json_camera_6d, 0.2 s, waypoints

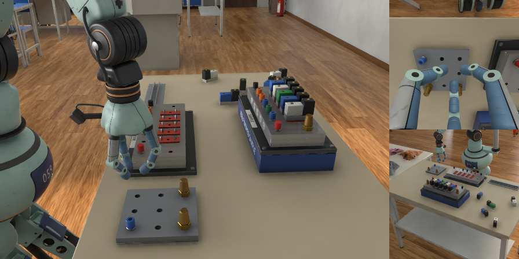R -124 76 701, 2 89 45, 47 -41 78, 26, tips 0 -21 146, 18 11 146, -19 11 146. Base. Camera 1294, -2 -90 -44
{"arm": {"position": [-0.124, 0.076, 0.701], "rotation": [-0.880, -0.200, 0.430, 0.474, -0.405, 0.782], "gripper": 0.026, "thumb": [0.000, -0.021, 0.146], "index": [0.018, 0.011, 0.146], "middle": [-0.019, 0.011, 0.146]}, "base": [0.000, 0.000, 0.000]}

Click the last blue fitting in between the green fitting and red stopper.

{"arm": {"position": [-0.120, 0.102, 0.658], "rotation": [-0.880, -0.196, 0.432, 0.474, -0.396, 0.786], "gripper": 0.026, "thumb": [0.000, -0.020, 0.145], "index": [0.017, 0.010, 0.146], "middle": [-0.018, 0.010, 0.146]}, "base": [0.000, 0.000, 0.000]}
